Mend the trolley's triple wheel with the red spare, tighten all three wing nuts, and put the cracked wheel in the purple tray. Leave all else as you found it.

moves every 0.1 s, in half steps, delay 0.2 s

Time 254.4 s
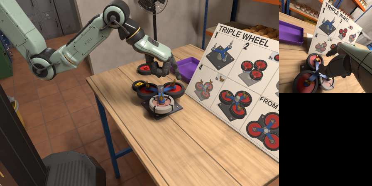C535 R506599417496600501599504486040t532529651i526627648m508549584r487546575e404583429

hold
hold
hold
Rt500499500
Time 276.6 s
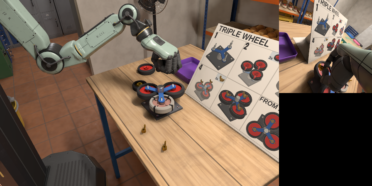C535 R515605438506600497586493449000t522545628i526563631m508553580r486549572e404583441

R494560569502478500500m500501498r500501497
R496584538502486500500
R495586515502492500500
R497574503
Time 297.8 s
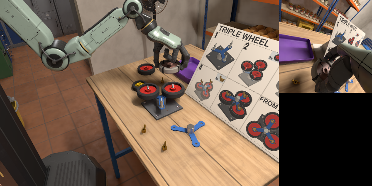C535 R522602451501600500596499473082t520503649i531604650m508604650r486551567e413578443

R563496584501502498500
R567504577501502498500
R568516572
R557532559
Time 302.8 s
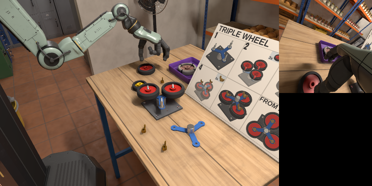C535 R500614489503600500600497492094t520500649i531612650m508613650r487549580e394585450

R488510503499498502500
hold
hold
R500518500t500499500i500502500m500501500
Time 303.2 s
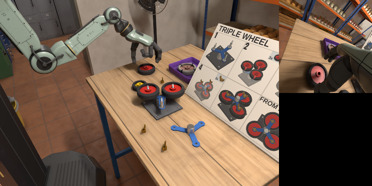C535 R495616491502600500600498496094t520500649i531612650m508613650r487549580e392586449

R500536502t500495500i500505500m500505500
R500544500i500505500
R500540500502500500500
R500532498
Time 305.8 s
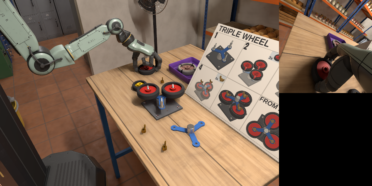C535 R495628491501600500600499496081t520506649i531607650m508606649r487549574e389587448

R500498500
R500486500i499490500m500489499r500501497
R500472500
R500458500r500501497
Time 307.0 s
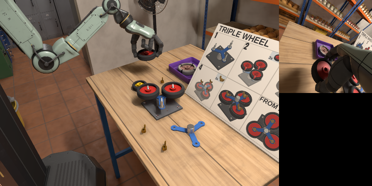C535 R497602476502600500600498493081t519505649i531606650m508606650r486552567e395585447

R509496399498504500500
R507500398498504500500
R509500397500506500500
R513498398500506500500
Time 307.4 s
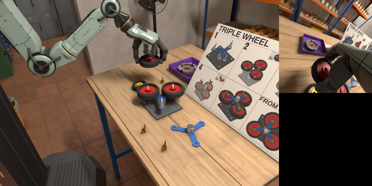C535 R500601454501600500599499489081t519505649i531606650m508606650r486552567e394586440

R516498400498504500500
R514502400498504500500
R514506400498506500500
R515504404498506499500
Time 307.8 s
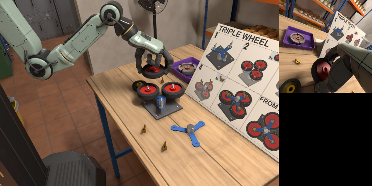C535 R503601431501600501599499486081t519505649i531606650m508606650r486552567e397585434

R516500410500504498500
R510502420500504500500
R504506431498504500500
R503510452498504499500
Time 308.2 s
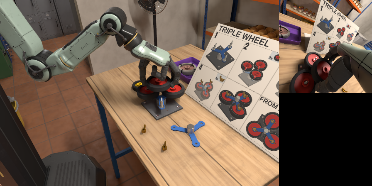C535 R506602411501600501598499482081t519505649i531606650m508606650r486552567e400584428

R501512469
R501508485
R500502498500502500500
hold
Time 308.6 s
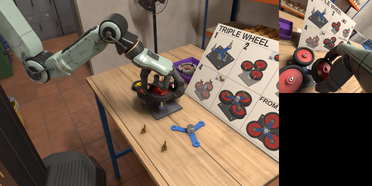C535 R507604403502600500598498481081t519505649i531606650m508606650r486552567e401583426

hold
R500508500
R500518500
R500522500
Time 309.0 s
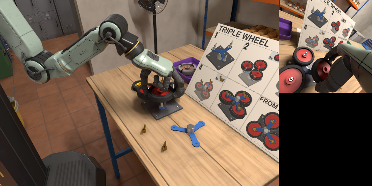C535 R507605403501600500598499480081t519505649i531606650m508606650r486552567e400584426

R500522500
R499522502
R499520502
R498520500
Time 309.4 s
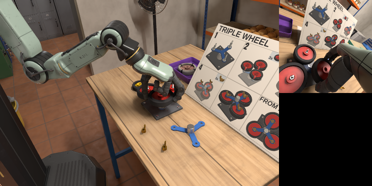C535 R507610403501600500598499480081t519505649i531606650m508606650r486552567e399584427

R500528500t502521500
R500534500
R499532502
R499510502
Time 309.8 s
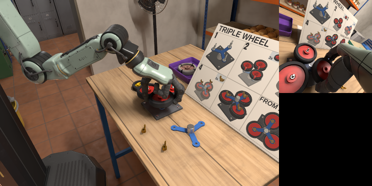C535 R507614403502600500598498480081t519506649i531607650m508606650r486552567e397585427

hold
R497498503
hold
R500500500
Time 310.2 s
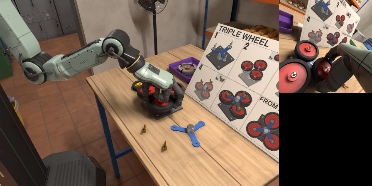C535 R507616403502600500598498480081t520506649i531607650m508607650r486552567e397585427

hold
hold
hold
hold
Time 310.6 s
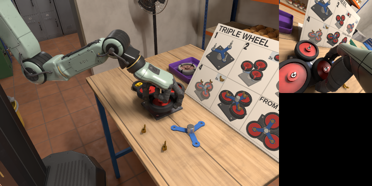C535 R507616403501600500598499480081t520506649i531607650m508606650r486552567e397585427

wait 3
Rt501518500
R500500500t500509500i499495500m500495499
Rt500501500i500501500m500500501
Rt500499500m500501500
Ri500501500m500501500
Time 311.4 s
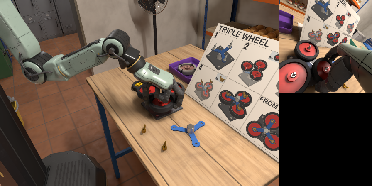C535 R507616403501600500598499480083t520505649i531608650m508607650r486552567e397585427

Ri500501500
Rt500499500i500502500m500501500
Rt500495500i500505500m500505500r500499501
Rt500492500i500506500m500508500r500498506
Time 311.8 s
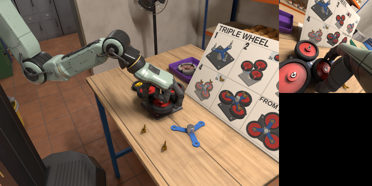C535 R507616403501600500598499480086t520504649i531610650m508608650r486552567e397585427

Rt500494500m500506500
Rr500499507
Rr500499506
Rr500499505
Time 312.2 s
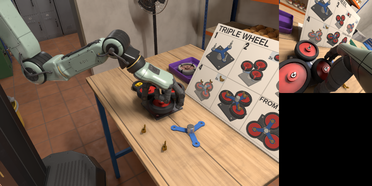C535 R507616403502600500598499480100t519496649i531615650m508616650r487549574e397585427

R498488500
R496472501r500500502
R498460500
R500456498500498500500
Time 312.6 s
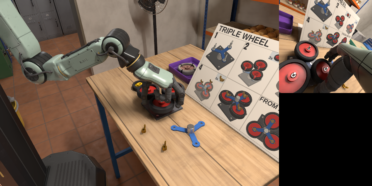C535 R506613403502600500598498480100t519496649i531615650m508616650r487548579e397585427

R513460485500494500500
R531468466500490500500
R547480448500486498500
R559488437500482498500
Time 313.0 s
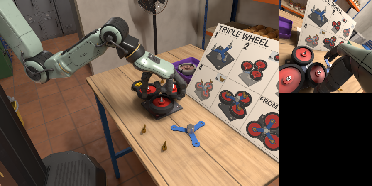C535 R510604399502600500599498484100t519496649i531615650m508616650r487548580e404582424

R562502432500482498500
R562518430499484496500
R548536444499486496500
R531550464499490496500
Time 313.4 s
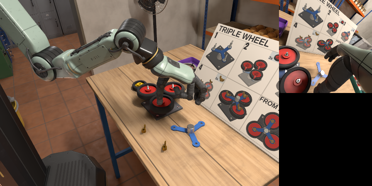C535 R523605385503600500600497498100t519496649i531615650m508616650r487549580e417574414

R516552482499496496500
R507544494499498496500
R500528500
hold
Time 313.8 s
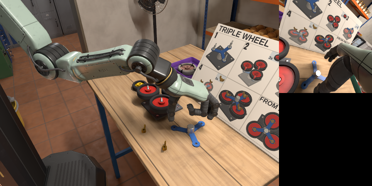C535 R528615379504600501600496503100t519496649i531615650m508616650r487549580e419572410

hold
R500502500i500499500
R502516501t500504500i500495500m500497500
R505530503t500507500i500492500m500493500
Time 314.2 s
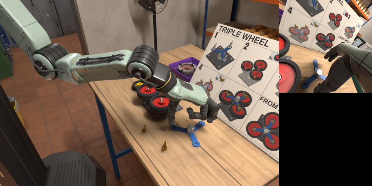C535 R528617379505600500600495503100t519496649i531615650m508616650r487549580e419572411

R502536501t500510500i500490500m500490500
R498532500t500510500i500490500m500489500
R498526499t500511500i500490500m501490500
R500520498t500511500i500490500m501490500
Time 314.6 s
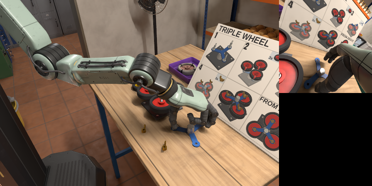C535 R528624380505600500600495503079t520507649i531604650m508605650r487549580e418572411

Rt500510500i500489500m500490500
Rt500510500i500490500m500489500
Rt500509500i500495500m500494500
Rt500502500i500497500m500495500
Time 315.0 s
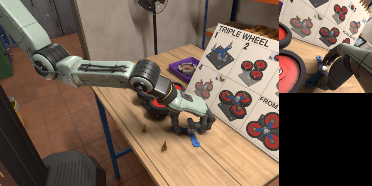C535 R528626379505600500600495503052t520520649i531590650m508592650r487549580e418572411

Rt500503500
Rm500498499r500500499
Rt500501500m500498500r500499500
Rt500503500i500496500m500495500r500499500
Rt500505500r500500501
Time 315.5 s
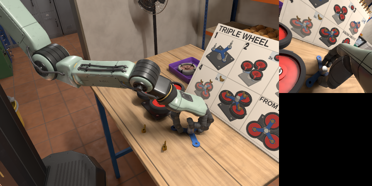C535 R528626379505600500600495503043t520525649i531587650m508586650r487548579e418572411

Rt500505500i500496500m500495500r500501500
Rt500505500i500496500m500495500
Rt500505500i500496500m500495500
Rt500505500i500496500m500495500
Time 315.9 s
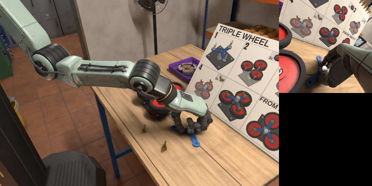C535 R528626379505600500600495503032t520530649i531582650m508580650r487549580e418572411

Rt500505500i500496500m500495500
Rt499505500i500496500m500495500
Rt499505500i500495500m500495500
Rt500505500i500495500m500499500
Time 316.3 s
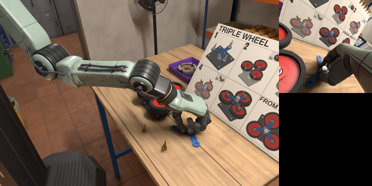C535 R528626379505600500600495503020t520536649i531577650m508574650r487549580e418572411

Rt500503499i500499500m500498499
Rt501510497i499497499m500495498r500500498
Rt501516494i499493497m499492496r500500496
Rt501514496i499494498m499493497
Ri499493498m500493497r500500496
Rr500500497
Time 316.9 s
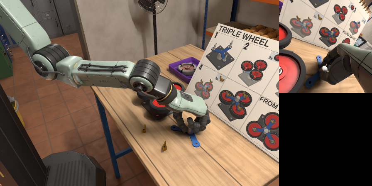C535 R528626379505600500600495503014t520540648i531575650m508572650r487549577e418572411

R500488500r500500497
R500472500r500501497
R500456500
R500442500t501514496r500501497
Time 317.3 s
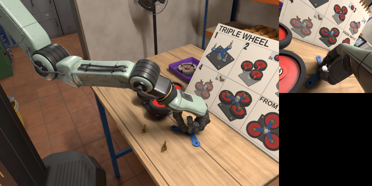C535 R528625379505600500600495503014t520539649i531575650m508571649r487549573e418572411

R500424498500502500500t501516495i498492497m499492497r500501497
R495412503t502518495i498491498m499491497r500501497
R484422526500504502500t502519494i498490497r500501498
R471442554500506502500r500501499
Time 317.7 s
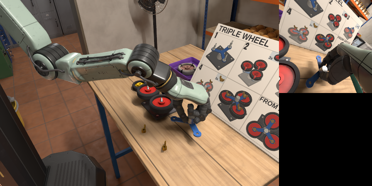C535 R528610379506600500600494502014t520539649i531574650m508571650r487550569e419572411

R458472577500508502500
R451494589500508502500
R448506592500508502500
R449506590500508500500
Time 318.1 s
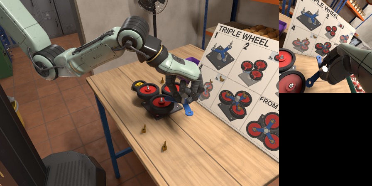C535 R521600392505600500600495497014t520540649i531574650m508571650r487552567e412578419

R454506583500508500500
R461506571502506501500
R471510552502504501500
R481512533500504502500
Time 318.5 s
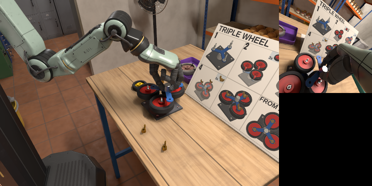C535 R510601411506600499599494491014t520540649i531574650m508571650r487552567e400584428

R491508516
hold
hold
hold
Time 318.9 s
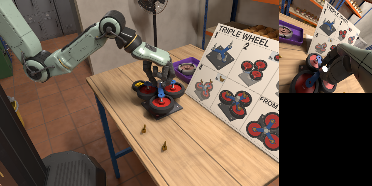C535 R507603417505600499599495488014t520540649i531574650m508571650r487552567e397585430

R500500500
R500506500
R501510498500502500500
R501510498
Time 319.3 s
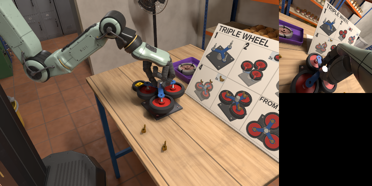C535 R507604417505600499599495488014t520540649i531574650m508571650r487552567e397585430

R502508500
R500508500
R500510500
R500510500
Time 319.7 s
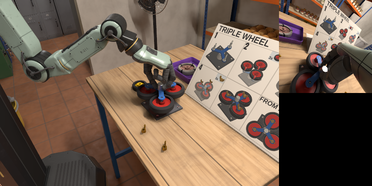C535 R507606417505600499599495487014t520540649i531574650m508571650r487552567e397585430

R500510500
R500506500
hold
hold
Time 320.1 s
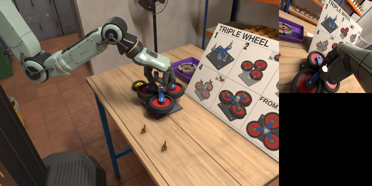C535 R507609416505600499599495487014t520540649i531574650m508571650r487552567e396585431

R500500500t500509497i499495498m500496498
Rt500499500i500499500m500499500
Ri500501500m500501500
hold
Rt500500499i500501500m500501500
Rt500499500i500501500m500502500
Rt500496500i500505500m500506500r500500501
Rt500492500i500508500m500512499r500498505
Rt500490500i500510500m500512500r500497508
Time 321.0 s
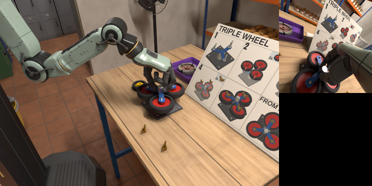C535 R507609416505600499599495487019t520537649i531577650m508573650r487552567e396585431

Rt500491500i500508500m500509500r500497508
Ri500504500r500499506
Ri500501500r500500504
hold
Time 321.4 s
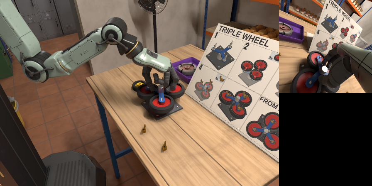C535 R507609416505600499599495487042t519526649i531588650m508587650r487548576e396585431

hold
R500494500
R500482500
R500472500
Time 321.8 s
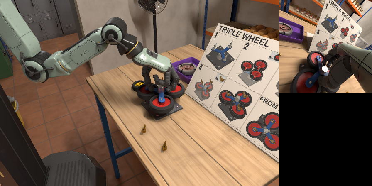C535 R507608416505600499599495487044t519524649i531588650m508588650r487548579e396585431

R500464500
R502464500
R500470500
R499480502
